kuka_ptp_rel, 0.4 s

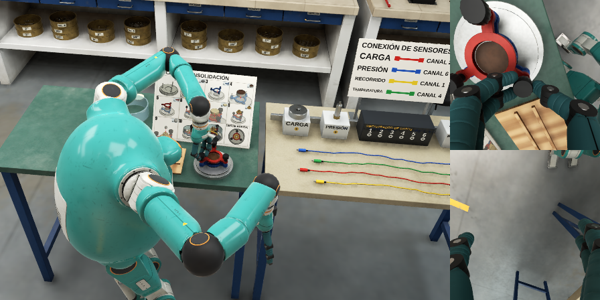R joints 65 111 -54 130 107 -81 -52, 297 -383 162, 0 0 -100, 0 100 0, 126, tips 0 -75 146, 12 74 147, -12 74 147. L joints 87 55 -75 131 -93 85 -53, 318 112 87, 3 0 -100, -83 -55 -3, 16, tips 0 17 145, 12 -17 147, -12 -16 147. Torso joints 485. Base. Camera -185 -1083 1260, 34 67 -66, 91 -42 4

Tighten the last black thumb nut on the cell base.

L: PTP_REL {A1 -0.50, A2 0.97, A3 0.50, A4 0.36, A5 0.37, A6 -0.74, A7 -38.38}
L: GRIP(1.3)
